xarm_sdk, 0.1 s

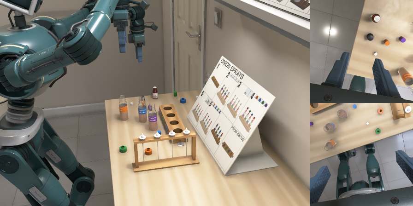R 401 -114 1236, 0 0 -100, 0 -100 0, 110. L 450 265 1056, 0 1 -100, 15 -99 -1, 40. Base. Camera 461 -1296 1575, 3 90 -44, 100 -5 -4
right.set_servo_cartesian([400.8, -114.4, 1235.7, -180.0, 0.0, 0.0])
right.set_gripper_position(850)
left.set_servo_cartesian([449.8, 265.2, 1055.9, -179.7, 0.0, 8.7])
left.set_gripper_position(311)
base.move(0.0, 0.0, 0.0)

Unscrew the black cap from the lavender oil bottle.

right.set_servo_cartesian([400.8, -114.2, 1235.9, -180.0, 0.0, 0.0])
left.set_servo_cartesian([450.6, 248.6, 1004.9, -179.7, 0.0, 12.2])
left.set_gripper_position(312)
